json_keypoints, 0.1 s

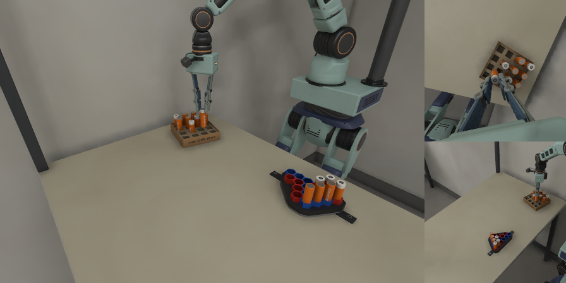R 483 -202 133, 1 0 -100, 52 -85 1, 20. Base. Camera 978 472 462, -54 -68 -50, -78 62 0
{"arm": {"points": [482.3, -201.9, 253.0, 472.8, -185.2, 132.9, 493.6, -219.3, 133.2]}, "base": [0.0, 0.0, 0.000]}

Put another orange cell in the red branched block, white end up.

{"arm": {"points": [479.1, -155.9, 259.0, 471.6, -143.3, 138.9, 487.8, -169.7, 139.1]}}
